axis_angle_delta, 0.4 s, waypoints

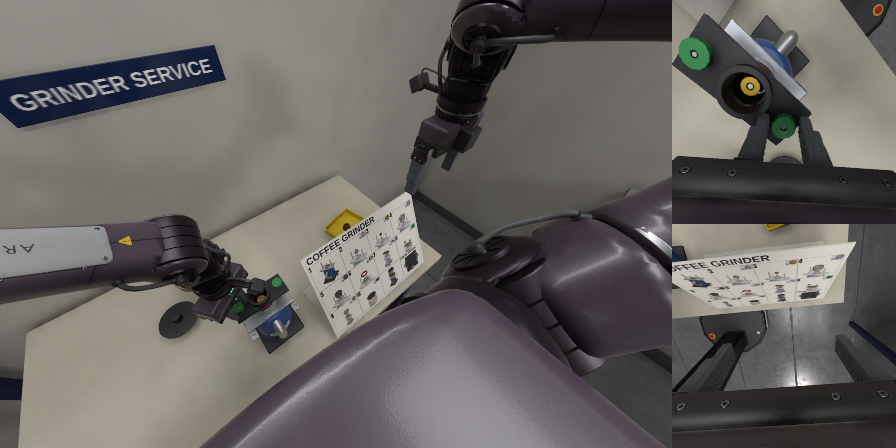R 284 -427 464, 0 0 -100, 0 -100 0, 110. L 404 18 215, 0 1 -100, -63 78 1, 32. Base. Camera 115 -50 752, 50 -39 -77, -62 -79 0

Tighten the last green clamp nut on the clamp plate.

right position: 0.0 0.0 0.0
left position: 0.0 0.1 0.6; rotation: 0.00 -0.01 1.00 44.3
base: 0.0 0.0 0.0
